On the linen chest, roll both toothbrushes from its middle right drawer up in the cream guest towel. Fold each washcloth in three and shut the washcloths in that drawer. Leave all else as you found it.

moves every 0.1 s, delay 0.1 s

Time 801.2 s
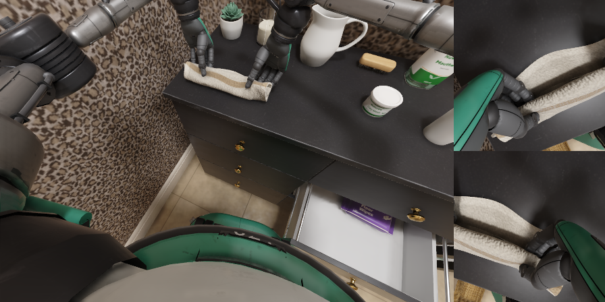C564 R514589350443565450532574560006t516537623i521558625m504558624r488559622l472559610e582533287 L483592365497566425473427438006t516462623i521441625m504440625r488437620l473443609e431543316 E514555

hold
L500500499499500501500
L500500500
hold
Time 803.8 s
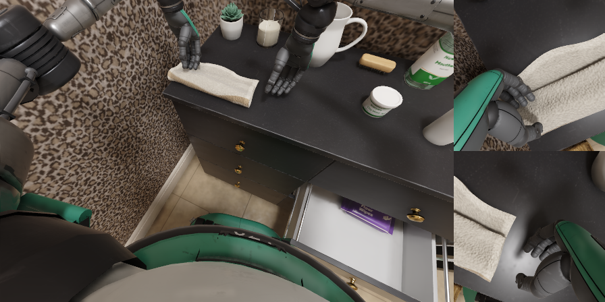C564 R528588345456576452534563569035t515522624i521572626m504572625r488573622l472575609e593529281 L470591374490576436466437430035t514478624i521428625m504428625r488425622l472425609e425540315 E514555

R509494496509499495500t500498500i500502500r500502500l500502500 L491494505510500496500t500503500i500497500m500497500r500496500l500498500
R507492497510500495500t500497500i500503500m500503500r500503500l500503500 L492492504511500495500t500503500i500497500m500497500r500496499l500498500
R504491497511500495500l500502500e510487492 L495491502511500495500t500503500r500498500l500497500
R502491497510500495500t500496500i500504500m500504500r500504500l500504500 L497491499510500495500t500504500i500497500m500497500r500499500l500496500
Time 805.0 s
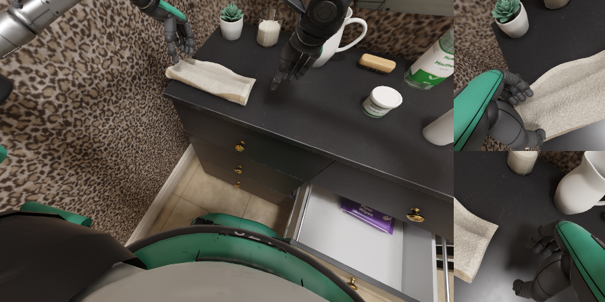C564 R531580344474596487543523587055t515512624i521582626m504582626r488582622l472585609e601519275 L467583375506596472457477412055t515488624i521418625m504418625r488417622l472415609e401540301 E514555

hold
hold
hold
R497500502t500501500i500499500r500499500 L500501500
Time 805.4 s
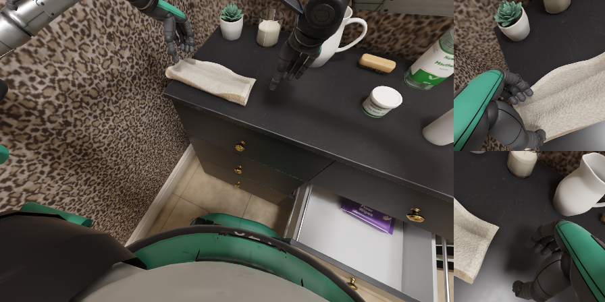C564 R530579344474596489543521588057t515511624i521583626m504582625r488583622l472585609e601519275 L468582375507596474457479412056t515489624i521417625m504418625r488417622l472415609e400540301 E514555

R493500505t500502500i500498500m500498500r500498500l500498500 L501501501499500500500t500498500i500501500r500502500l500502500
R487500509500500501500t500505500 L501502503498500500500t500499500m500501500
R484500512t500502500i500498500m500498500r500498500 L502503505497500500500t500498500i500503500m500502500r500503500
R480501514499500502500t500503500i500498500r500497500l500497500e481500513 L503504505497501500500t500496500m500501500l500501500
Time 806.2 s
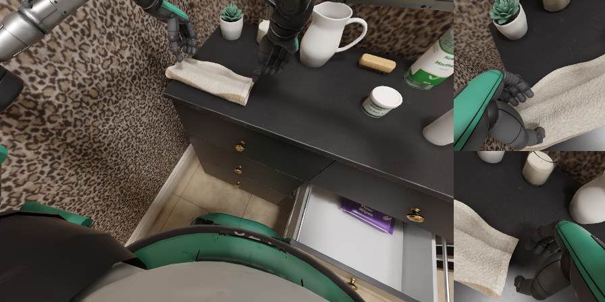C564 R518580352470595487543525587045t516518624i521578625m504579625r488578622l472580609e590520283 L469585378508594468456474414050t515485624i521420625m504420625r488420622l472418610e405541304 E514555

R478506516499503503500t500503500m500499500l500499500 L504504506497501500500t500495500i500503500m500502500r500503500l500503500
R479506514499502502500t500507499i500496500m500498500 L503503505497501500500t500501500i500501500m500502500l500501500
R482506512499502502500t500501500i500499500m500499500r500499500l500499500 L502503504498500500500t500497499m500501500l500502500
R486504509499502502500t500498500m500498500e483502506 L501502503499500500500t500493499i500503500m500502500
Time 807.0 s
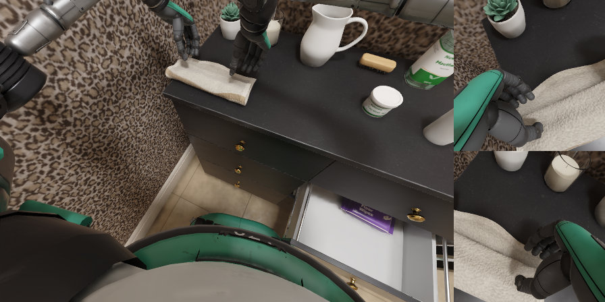C564 R505584361464592485544531584041t515519624i521575625m504575625r488576622l472578609e575524289 L471587381507592462456469416040t515479624i521425625m504423626r488424622l472422609e411542308 E514555

Lm500501500
R500500499t500499500m500501500r500501500 Li500499500m500500501l500499500
R500501499 L500501499m500499500
R501503498500500499500t500498500i500502500m500502500r500502500l500502500 L500503499t500502500i500498500m500498500r500498500l501498500
R501505497500500498500 L499505498501501501500
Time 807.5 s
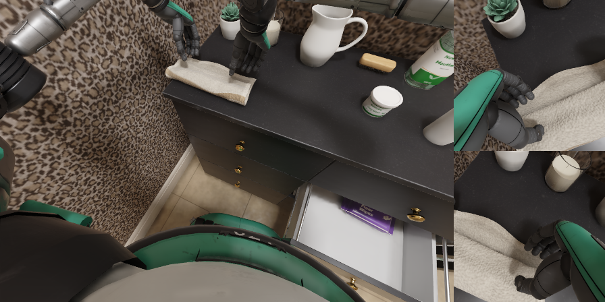C564 R504584361464592485544531584042t515518624i521575625m504576625r488576622l472578609e575525289 L471587381507592462456469416043t515482624i521424625m504424626r488424622l472422610e411542308 E514555

R501507496500500498500t500497500i500503500m500502500r500502500l501503500 L499506497502501501500t500503500i500497500m500498500r500497500l500498500
R500508496500500498500m500502500r500502500 L499507497502501501500i500498500l500498500
R500508496500500498500t500497500i500502500m500502500r500502500l500502500 L499508497502501501500t500503500i500498500m500498500r500498500l500498500
R500508495500500498500i500502500m500502500r500502500 L499508497502501501500i500498500m500498500r500498500l500498500
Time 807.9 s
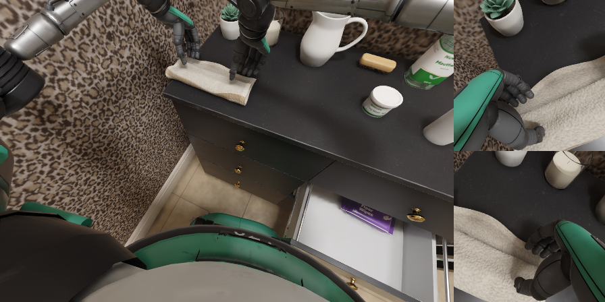C564 R505587360467593485545530584047t515516624i521578625m504578625r488578622l473581609e575525289 L470590380506593464455470416048t515484624i521422625m504422625r488421622l472419610e410543307 E514555

R501508495500500498500t500498500i500502500m500502500r500502500l500502500 L499508497502501501500t500502500i500498500m500497500r500498500l500498500
R501507495500500498500t500498500i500503500m500502500r500503500l500502500 L499507498502501501500t500502500i500498500r500498500l500498500e496498498
R501507496500500498500t500498500m500502500l500502500 L499507498501501501500t500502500i500498500m500498500r500498500l500498500
R501506497500500498500t500498500m500502500 L499505498501501501500i500498500r500498500
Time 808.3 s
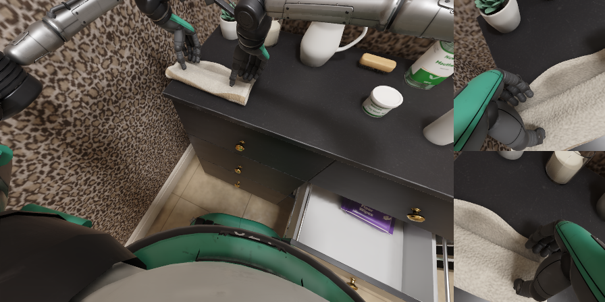C564 R505590358469594485546529584052t515513624i521580625m504580625r488581622l472583609e575526289 L470594379504594466454472416053t515487624i521420625m504419625r488419622l472417610e408544306 E514555

R500504498r500501500l500501500 L500505498501501501500m500499500
R502502499 L501504498
R504501500t500499500 L503503499t500501500
R508501501499499500500 L507503500499499500500m500498500r500498500
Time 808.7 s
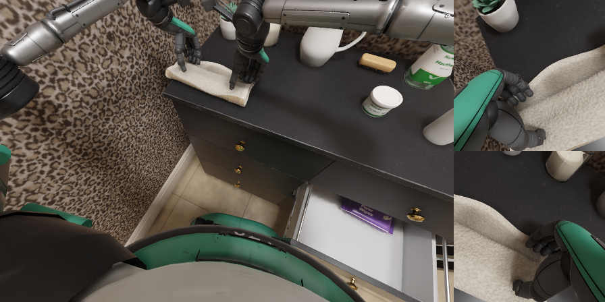C564 R506592357471594485547528584055t515512624i521582625m504582625r488583622l472585609e575527290 L470595379502595468454473416055t515488624i521418625m504419625r488418622l472415610e408543306 E514555

R511501502 L510503500t500501501
R514501503500499500500 L512503500499499500500m500497501
R514501502500498500500 L514503500499499500500m500497501
R515501502t499500500e509496497 L514503500499498500500r500497500
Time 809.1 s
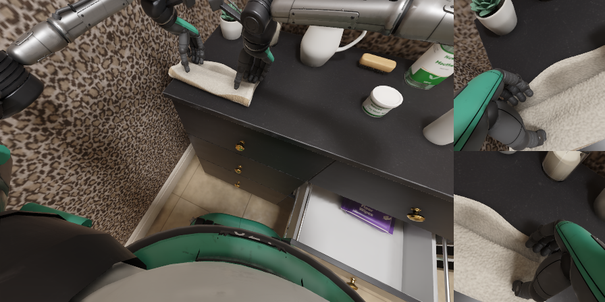C564 R509592358471594484546528584056t516511624i521582625m504582625r488582622l472585609e578527289 L473595379503595468455473415056t515489625i521418625m504419624r488418621l472415610e410544307 E514555

R516501503500499500500m500502500r500501500e509497497 L514503501m500496501
R516501504500499500500t498500500 L514503501499499500500
R516501503500499500500r499502500 L515503501499499500500
R514501503500499500500 L513503500t500500499
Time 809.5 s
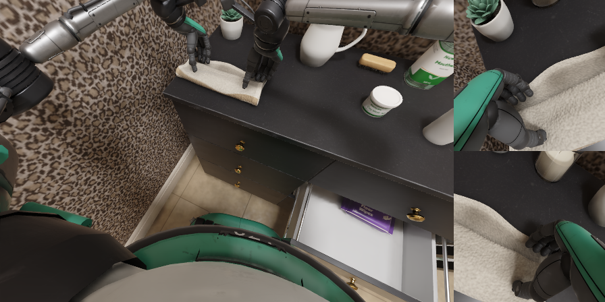C564 R516592359472594484544528585056t516511624i521582625m504582625r488582622l472585609e582526287 L479595380504595468456473414056t515489625i521418625m504419625r488417621l472415610e413544309 E514555

R512501502500499500500m500502501 L511503500499499500500
R509501502 L508503500m500496502
R507501501500499500500 L506503500499499500500t499500500r500498501
L504503500m500496502
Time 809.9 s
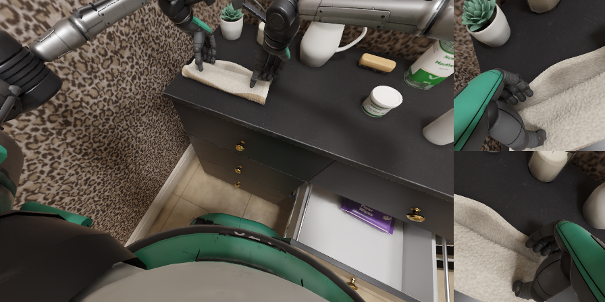C564 R520592359472594483542528586056t515511624i521582625m504582625r487583622l472585609e585526286 L483595380504595468458473414056t515489624i521418625m504418625r488417621l472415610e416545310 E514555

R502501501t499501501 Lm500495501
Lr500499500
hold
Rt499500500m500501500r500499500l500499500 Lt500499500r499500500
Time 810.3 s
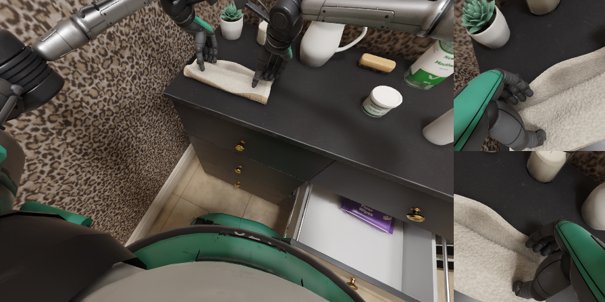C564 R521592360472595483542528586056t515511625i521582625m504582625r487583622l472585609e585527286 L484595380504595468458473413056t515489624i521418625m504418626r488416622l472415610e416545310 E514555

Rt500504499i500497500m500499500r500494500l500493500 L500503499500500500500
R500501500501500499500t500509499i500495500m500497500 L500503499501500500500m500498500r500502500l500501500
R500500499503500498500t501515498i500492499m500495499r500495500 L500502499502500499500t500495500i500503500m500501500r500507500l500506500
R499499498504500498500t501518497i500490499m500493499r500495500l500496500 L499501498503500498500t501490500i500505500m500503500
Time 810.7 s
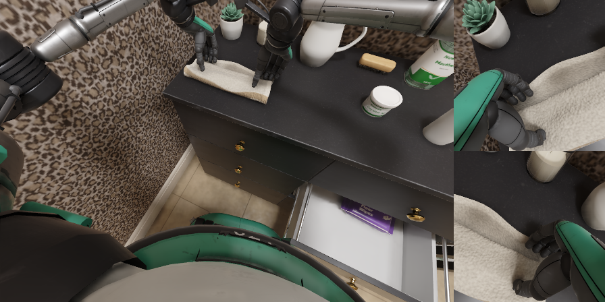C564 R521592360472595484542527587051t515514624i521579625m504581625r487579622l472579609e585526286 L484595380504595470458474413056t515488624i521418625m504418625r487417622l472416610e415545310 E514555

R499500498502500499500t500515497i500491499m500493499r500494500l500495500 L499500497501500499500t501483498i500509499m500505499r500505500l500505500
R499501498499500500500t499511498i500492499m500493500r500493500l500494500 L499500497499500500500t501479496i500512499m500508499r500504500l500504500
R498501497498500501500i500494499m500494500r500493500l500494500 L499500497497500501500t501482496i500512499m500509499r500506500l500505500
R498500496497500502500t499504500i500495500m500495500r500494500l500494500 L498500496496500502500t501487497i500510499m500509499r500507500l500506500
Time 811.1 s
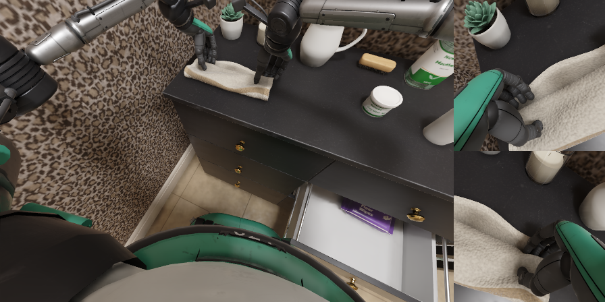C564 R521592359474595486542525587023t517532622i521568624m504572624r487572622l472574609e586526285 L484595379505596471458476413032t516472623i521427625m504423625r487424622l472423610e413545309 E514555

R498500495497500502500t500505500i500495500m500495500r500495500l501495500 L498500496496500502500t501492498i499508498m500508499r500508500l500507500
R498499496496500502500t500506498i500495499m500495499r500496500l501495500 L498500496496500502500t498512504i500498501m500499501r500502500l500501500
R498499497496500502500t500509497i499493498m500494499r500496500l500495500 L498499496496500502500t498512505i500498502m500502502r500503500l500503500
R498499497497500501500t500508498i499494499m500495499r500496500l500496500 L499498496497500501500t499507503i500497502m500499501r500504500l500504500
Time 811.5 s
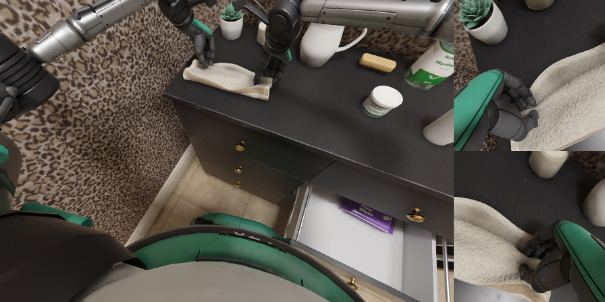C564 R520592357471594482542530586011t516538621i521562624m504566624r487565622l473567609e586527285 L483595377503594466458470414012t517462621i521437623m504432624r487432622l472430610e414545309 E514555

R498498496500500500500t500507498i500494499 L499498496500500500500t501491497i500505499m500504499r500505500l500506500
R498496496502500499500t501507498i500494499m500496500r500497500l500498500 L498497496502500499500t500498500i500502500m500503500r500502500l500502500
R498496496504500498500t501508497i500493498r500497500l500497500 L498496496504500498500t500499501i500504500m500504500r500504500l500504500
R498496496504500498500t501509497m500496499r500497500 L498496497504500498500m500504501r500505500l500505500
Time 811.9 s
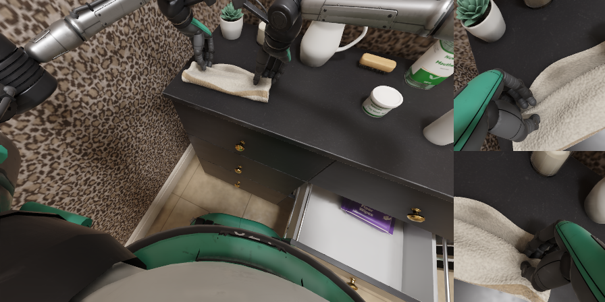C564 R519591355471594481542531586004t516541621i521559624m504561624r487561622l472563609e586526285 L482594375503594465458469414014t516465622i521437625m504434625r487436622l472434610e413544308 E514555

R499496497504500498500t501510497i500492498m500496499r500497500l500497500e501491499 L498496497504500498500t500498501i500504500m500505500
R499497498504500498500m500496499e501492499 L499497497504500498500t500497500i500504500m500505500
R499497498504500498500m500496499r500498500l500498500 L499497498504500498500i500501500m500501500r500503500l501503500
Rt501511496i499490497m500495499r500498500l500498500 L500498499503500499500t500492498i500504499m500502499r500504500l500504500
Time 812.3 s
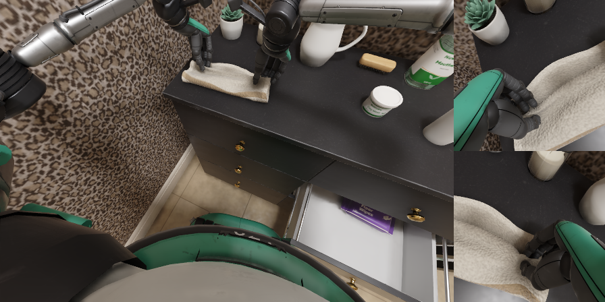C564 R519590355474596486542524587003t517541621i521559624m504560624r487557622l472559609e587523285 L482593374505596471458476413011t515466625i521440625m504439625r487441622l472439610e409544306 E514555

R500499499501500499500r500498500l500498500 L500499500t501488496i500506498m500503499r500504500l500504500
Rr500498500 Lt501490497
Rt500510496i500491497r500498500l500498500 Lt500495498i500503499
Rt501511496m500496498 Lt500494498i500504499r500501500l500501500
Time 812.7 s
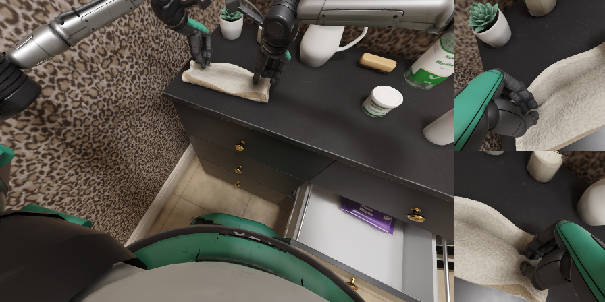C564 R519589354475596489543521588002t516541622i521558625m504558625r487555622l472556609e587523284 L482592374506596474458479412002t516459623i521443625m504442624r487445622l472443610e408544305 E514555

Rt501513495i500490496m500495498 Lt501487495i499508498m500503499
Ri499490497 Lt502484494i499510497m500504499
Rr500499500 Lt502484493r500501500l500501500
Ri499489497 Lt502483493i500511496m500504498r500502500l500502500
Rt501514494i500489496m501495498r500499500l500499500
Rr500499500
Rt501515494m500494498
hold
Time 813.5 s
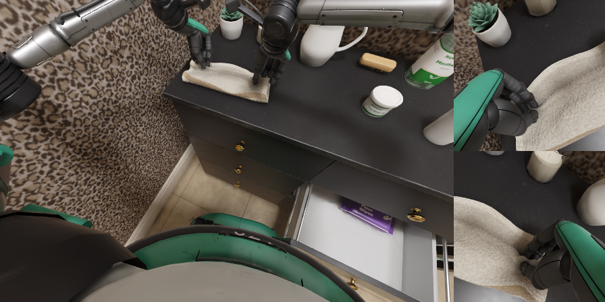C564 R519589354475596489543521588001t517540622i521557625m504557625r487553622l472554609e587523284 L482592374506596474458479412000t516458623i522443625m504445624r487448622l472446610e408544305 E514555

Ri499489496
Rr500499500l500499500
R500499500t501519492i499487495m501494497 L500499499t502480491i499513495m501504499
R500497499501500500500t502523490i499484494m501492497 L499497499501500499500t503476488i498516494m501506498
R500494499502500500500t502524489 L498495498502500498500t503475487i498516493
R500491497503500499500i499483493r500499499 L497492496502500498500t503474487r500501500
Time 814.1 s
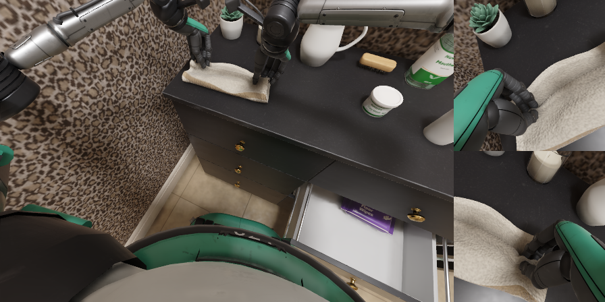C564 R519589354475596489543521588001t517541622i521557625m504557625r487552622l472553609e587523284 L482592374507596475457480412000t515458623i521443625m504445624r487448622l472446610e408544305 E514555

R499489496504500499500t502525488m501491496r500498499l501499500 L497490495503500498500i500517493l500501500
R498488495505500499500i498482493 L496488495504500497500m500506497
R498488494506500498500 L495489493505500497500
R498490492507500497500m500490496l500499500 L494491491506500496500
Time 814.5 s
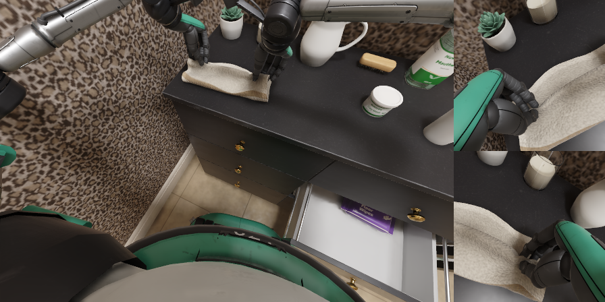C564 R518585353476597496543514589000t517541623i523556626m505557625r487550621l473553609e589520283 L480588372511597479457486411000t516457623i523443625m504445624r487448622l472447610e404543302 E514555

R497493491508500496500t501526488r500499500 L495493490507500496500
R495495489509499496500 L494495488508501496500
R493496487509499496500i497482492m500490495l500499500 L494495487509501495500
R493496485509499495500t502526487i497481492r500499500e497492500 L493496485509501495500
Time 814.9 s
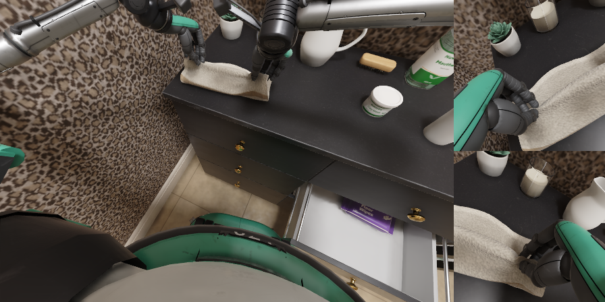C564 R517582349482598508543501590000t517542623i523557626m504556626r487550621l473552609e590518282 L478585368516598490456498410000t516457623i523443626m504445624r487449622l472447610e396542296 E514555

R492497484509499495500l500499500e495492501 L493497485509500495500
R492498484509499495500t501526487m501490495e494495502 L493498485509501496500
R492499485509500496500r500499500e493497503 L493499485509501496500
R493499486508500496500e492496503 L493499486509501495500
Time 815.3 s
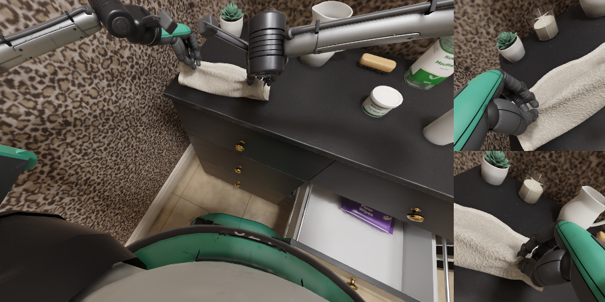C564 R514581343488597521542486590000t519542623i527555626m504555626r487549621l472551609e588515283 L476584363523597503455513411000t516456623i523443626m504445624r487449622l472447610e388540287 E514555

R493501486508499495500 L493501486509501495500
R493502487508499495500 L493502487508500496500
R494505487508499496500 L494505486508500496500r500501500
R494506487508499496500 L494506487508501496500
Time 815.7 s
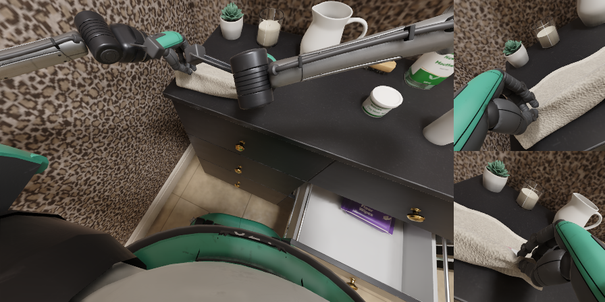C564 R512581338494594532540473588000t519542623i527556626m504555626r487549622l472551609e585514284 L473584358529595515457527414000t517456623i523442626m504445624r487449622l472447610e382536278 E514555

R494508487508499496500t500526487 L494507487508501496500
R494509488508499496500 L494508489508501496500
R494509488508499496500e483502506 L494509488508501496500
R495509489507500496500 L495509489508501497500m501507497
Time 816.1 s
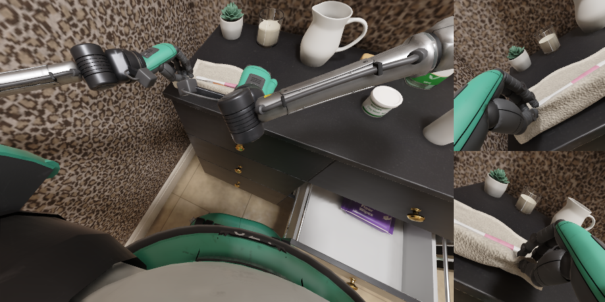C564 R509585334498590543537461584000t519542623i528556626m504555626r487549622l472551609e580516287 L470587353535590526457540419000t517456623i523442626m504445624r487449622l472447610e379532271 E514555

R495508489507500496500 L495509489508501497500
R495510489507499496500l500499500 L495511489507500497500
R495510490507499496500 L496510490507501496500t502475487
R496510491506500496500 L497509491506501497500
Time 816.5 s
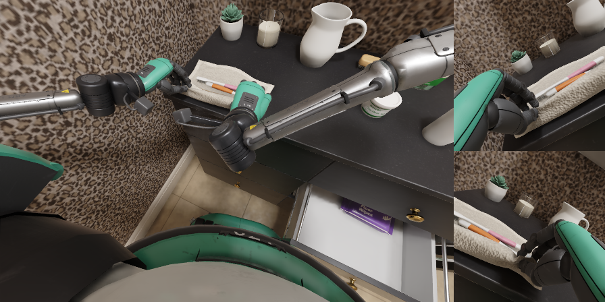C564 R507589330503585552534450580000t519543623i528556626m504555626r487549622l472550610e573519289 L468592349539585535459550423000t517456623i523442626m505445624r487449622l472447610e378530267 E514555

R497509493505500497500e489514504 L498508492505501497500m500507497
R497507495504500498500e495515503 L498506494504500498500
R498505496503499499500m500490495e498514501 L499505496503500499500i497519492
L500502499502500499500l501501500
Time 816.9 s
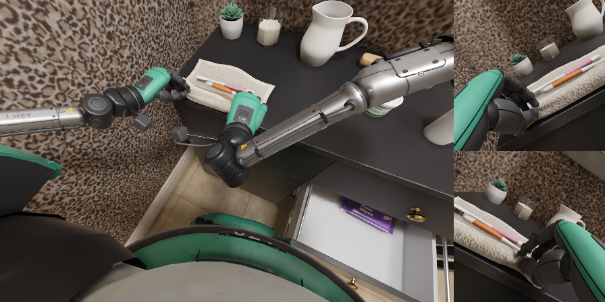C564 R506591327506581558532444576000t519543623i528556626m504555626r487549622l472550609e568524291 L467594346542581540460556427000t517456623i523442626m504445625r487449622l472447610e377529265 E514555

L500501499
Rt500526487
hold
hold
R498500497t499517492i493487494m502495497r500503500l500504500 L499499497t501484493i497513495m500503498r500497500l499497500
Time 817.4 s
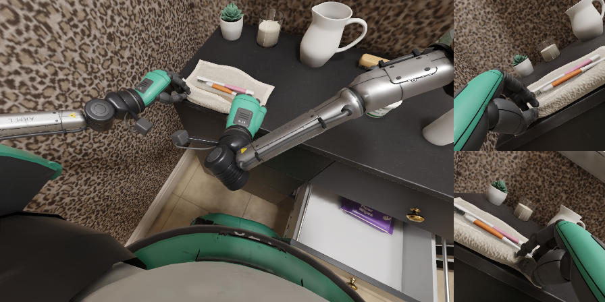C564 R506592327505581559532443576000t519543623i528556626m503555626r487549622l472550609e568525291 L467595346542581541461557428000t517456623i523442626m504445625r487449622l473448610e377530265 E514555

R496499494t497505498i494493497m501498498r500506500l499506500 L498499494t499497499i497506498m500500499r500495500l500495500
R495498493499500500500t497490501i495504499m501507499r500512500l500514500 L498498492499500501500t498513501i498495499m500492500r500487501l499486500
R497495494498500501500t497493502i497500499m500502500r500507500l501505500 L498495494498500501500t499509502i499500499m500497501r500494500l500495499
R498488496496501502500t498488501i497506499m500507500r501509500l501507500 L498488497495500502500t499515501i499494499m500492501r500492499l501494499
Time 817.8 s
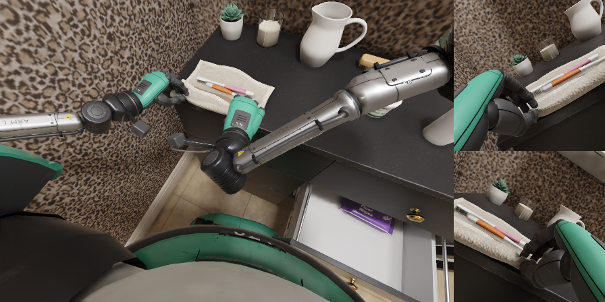C564 R505592325505581558532444576005t516538623i522558625m504558625r487557621l472559610e568526291 L467595343542581540460556427005t515461623i521441625m504441624r487441623l472439610e377528264 E514555

R500482499493501504500t499487501i498511500m500510501r501509500l501508500 L499483499493500503500t500513501i500490501m500490501r500492499l501492500
R501485502493500504500t500485500i500516500m500515500r501511500l499515500 L501485502493500503500t500515500i500485500m500488500r501489500l500488501
R503490505495500503500t501500500i501501500m500501500r500501500l500503500 L503489505494500503500t500501500i500499500m500499500r500498500l500497500
R504491509495500503500t500499500i501501500m500501500r500503500l500504500 L505491510494499503500t500502500i500498500m500498500r500496500l500496500
